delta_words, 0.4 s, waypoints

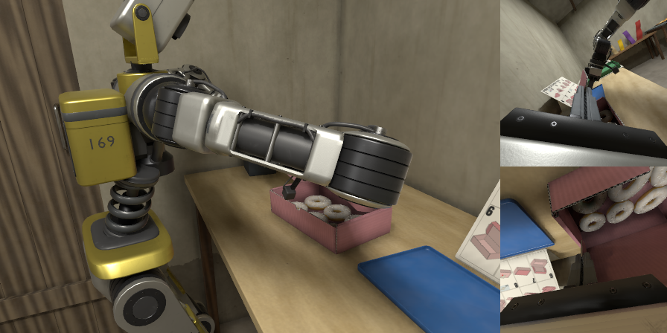R 215 337 763, 65 67 37, -42 -9 90, 2. L 77 249 963, 38 -13 -91, -60 71 -36, 2. Base. Camera 477, -2 32 95, 100 5 0

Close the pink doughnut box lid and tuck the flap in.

R right 0 tipaway 0 open 22 L left 1 down 1 tipaway 0 close 2 B500500500
